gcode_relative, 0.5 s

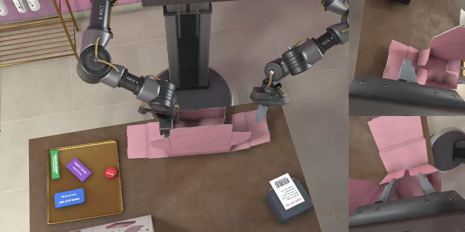R 490 -117 888, 1 0 -100, -100 2 -1, 58. L 484 229 926, 46 -26 -85, 2 -95 31, 0. Base. Camera 1203 -71 2391, -46 -1 -89, 5 100 -4

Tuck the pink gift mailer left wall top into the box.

T1 G91 G1 X0.0 Y0.0 Z0.0 A0.0 B0.0 C0.0 S58.8
T2 G91 G1 X11.3 Y72.1 Z-25.1 A-10.7 B1.7 C-1.1 S0.4
